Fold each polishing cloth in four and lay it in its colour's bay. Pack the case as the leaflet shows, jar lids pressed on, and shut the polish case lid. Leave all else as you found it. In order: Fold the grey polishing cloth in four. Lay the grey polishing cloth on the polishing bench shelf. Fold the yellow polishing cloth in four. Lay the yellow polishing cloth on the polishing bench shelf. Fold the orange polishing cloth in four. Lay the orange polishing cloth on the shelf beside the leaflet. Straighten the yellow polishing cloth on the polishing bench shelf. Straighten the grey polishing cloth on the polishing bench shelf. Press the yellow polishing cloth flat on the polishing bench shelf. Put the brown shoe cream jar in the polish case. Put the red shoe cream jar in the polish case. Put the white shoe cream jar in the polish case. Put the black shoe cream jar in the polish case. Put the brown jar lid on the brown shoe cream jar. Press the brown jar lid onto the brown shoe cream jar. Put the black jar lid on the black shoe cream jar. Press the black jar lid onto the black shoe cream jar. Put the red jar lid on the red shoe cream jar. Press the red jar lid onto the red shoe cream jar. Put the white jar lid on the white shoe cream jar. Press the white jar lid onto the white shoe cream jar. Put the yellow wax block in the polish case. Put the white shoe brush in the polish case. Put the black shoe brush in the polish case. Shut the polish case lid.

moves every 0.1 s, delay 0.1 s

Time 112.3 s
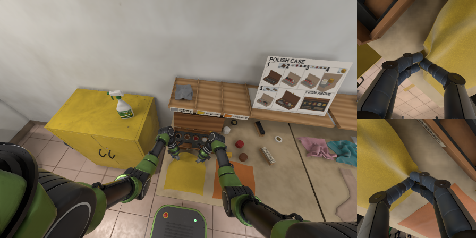C553 R542737341501600504580497560000t500488643i512496645m488495644e558651269 L494737349501600503559502420000t500515644i512503645m488501645e459650284

Rt500506498
hold
hold
Ri500499498m500499499
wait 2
R499501500t500503499i500500499m500501499
R497503502499500500500t500495500i500512501m500512501 L501500499501500500500
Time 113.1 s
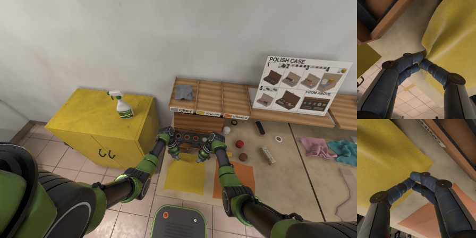C553 R542736342501600504580497560000t500489643i512497644m488497644e558651269 L494737349501600503559502420000t500515644i512503645m488501645e459650284

R495506504498500500500t500485502i500525502m500521502
R494509506t500481502i500530502m500525502 L501501498
R494511506498500500500m500524501 L501501498
R495511505m500516501 L502501498
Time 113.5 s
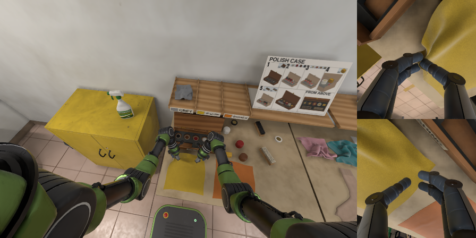C553 R541738343501600502580498560020t500478645i512516646m488514646e557649272 L494737349501600504559502420000t500515644i512503645m488501645e459650283

R496512504
R498512502499500501500 L502500499
R499513501 L502501499
R500512500 L502501499
